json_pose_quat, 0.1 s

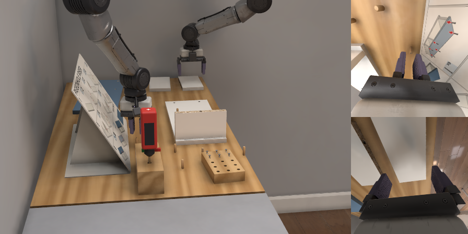R 246 -276 850, 0 0 -100, -69 -73 0, 94. L -21 342 841, 0 0 -100, 81 58 0, 20. Base. Camera -1131 1452 1477, 61 -71 -36, -76 -65 -1
{"right": {"position": [0.246, -0.276, 0.850], "rotation": [0.001, 0.929, -0.370, 0.002], "gripper": 0.094}, "left": {"position": [-0.021, 0.342, 0.841], "rotation": [0.000, -0.457, -0.889, 0.002], "gripper": 0.020}, "base": [0.000, 0.000, 0.000]}

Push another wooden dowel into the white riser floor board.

{"left": {"position": [-0.022, 0.345, 0.841], "rotation": [0.000, -0.455, -0.891, 0.001]}}
